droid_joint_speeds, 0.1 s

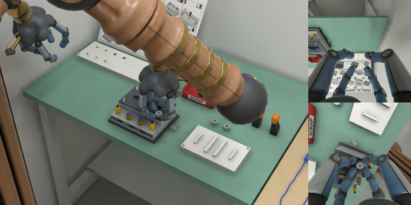R joints 44 47 -113 102 42 -82 -95, 496 -66 83, 0 -1 -100, -97 24 0, 30, tips 0 -25 179, 25 0 179, 0 25 179, -25 0 178. L joints 9 -37 3 144 3 -79 -48, 381 303 221, 46 7 -88, -72 61 -33, 50, tips 0 35 179, 35 0 179, 0 -35 179, -34 0 179. Torso joints 645. Base. Camera -348 -800 1102, 56 50 -66, 67 -74 0

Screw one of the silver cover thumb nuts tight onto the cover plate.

[0.01, -0.01, -0.01, -0.02, -0.01, 0.02, -0.01, 0.85, 0.000, 0.000, 0.000, 0.000, 0.000, 0.000, 0.000, 0.000, 0.000, 0.000, 0.000, 0.000, 0.00, 0.00, 0.00, 0.00, 0.00, 0.00, 0.00, 0.75, 0.000, 0.000, 0.000, 0.000, 0.000, 0.000, 0.000, 0.000, 0.000, 0.000, 0.000, 0.000, 0.000, 0.000, 0.000, 0.00]
